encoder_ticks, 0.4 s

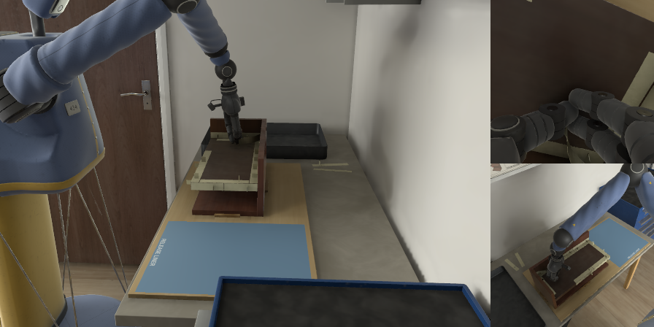R joints 121 5 -114 108 -57 15 87, 669 177 151, 12 10 -99, -29 96 6, 0, tips 0 -5 175, 15 6 176, -15 5 178. Torso joints 609. Base. Camera 815 -1462 649, -6 94 -34, 100 7 0
3430,2105,753,3273,1400,2223,3038,0,0,-5,175,15,6,176,-15,5,178,609,0,0,2048

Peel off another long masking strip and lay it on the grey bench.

3461,2107,783,3301,1388,2248,3071,0,0,2,172,15,2,174,-15,-4,173,609,0,0,2048
